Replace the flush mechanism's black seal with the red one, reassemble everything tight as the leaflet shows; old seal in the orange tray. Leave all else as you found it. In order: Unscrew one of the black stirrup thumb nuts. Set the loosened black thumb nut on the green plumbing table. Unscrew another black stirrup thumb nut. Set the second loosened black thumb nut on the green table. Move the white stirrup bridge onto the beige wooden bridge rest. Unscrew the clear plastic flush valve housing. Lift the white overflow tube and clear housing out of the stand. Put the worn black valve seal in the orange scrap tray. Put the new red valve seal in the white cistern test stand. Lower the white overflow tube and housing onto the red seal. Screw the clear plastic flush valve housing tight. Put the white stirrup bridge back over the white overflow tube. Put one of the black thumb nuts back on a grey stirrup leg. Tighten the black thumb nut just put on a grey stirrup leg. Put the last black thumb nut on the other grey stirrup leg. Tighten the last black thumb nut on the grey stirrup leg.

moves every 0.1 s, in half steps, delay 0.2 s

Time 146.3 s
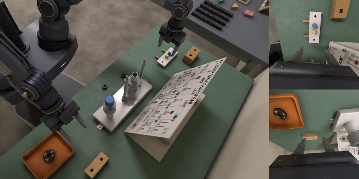C559 R463665298544583466561500579055e391561345 L550661405500600499577500437073e483593442

L518550528
L504534508e508516506
L500516502
L498504500
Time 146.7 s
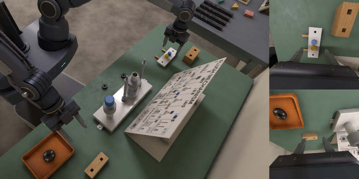C559 R463665298544583466561500579055e391561345 L561673418499600499579500439073e488602444

hold
hold
hold
hold
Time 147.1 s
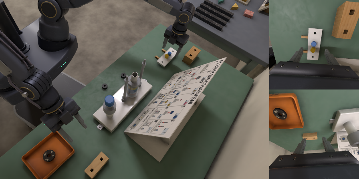C559 R463664298544583466561500579055e390561346 L561675419500600499579500439073e489603445

L496500498
hold
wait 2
L498516498
L496534498
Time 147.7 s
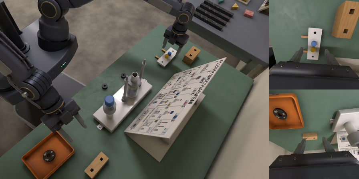C559 R463665298544583466561500579055e391561346 L561675418500600499579500439073e489603445

L496546500
L496546502
L496542502
L496532500
